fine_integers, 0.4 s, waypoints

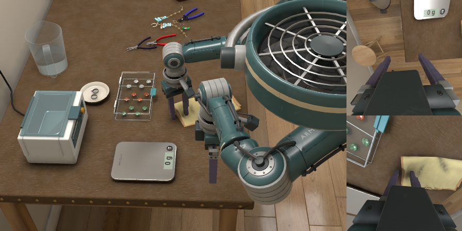R 391 -175 13, -4 -1 -100, -90 -43 4, 31. L 290 129 160, 0 0 -100, 0 -100 0, 80. Camera 304 817 1046, 7 -69 -72, -100 -6 -4
39069,-17505,1295,26351,-16580,-421,3106,29030,12866,15998,31412,-4,-7,8000

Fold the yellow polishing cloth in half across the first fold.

38522,-17822,1113,26354,-16594,-342,1726,29030,12907,16058,31415,-3,-7,8000
